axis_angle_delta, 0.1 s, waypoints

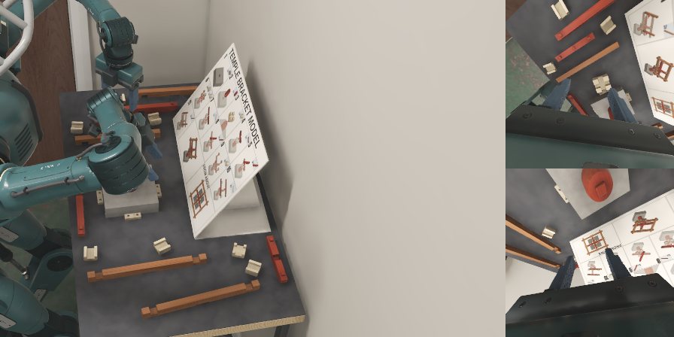R 406 -65 1011, 49 -8 -87, 29 96 7, 56. L 356 178 1003, 0 1 -100, 72 -70 -1, 70. Base. Camera 233 -1152 2200, 24 64 -73, 96 -24 11

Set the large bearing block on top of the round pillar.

right position: 4.8 -7.3 1.7; rotation: 0.33 0.26 -0.91 16.0; gripper: 5.7
left position: 0.6 -4.5 -4.7; rotation: -0.02 -0.02 1.00 17.7
base: 0.1 0.0 0.0
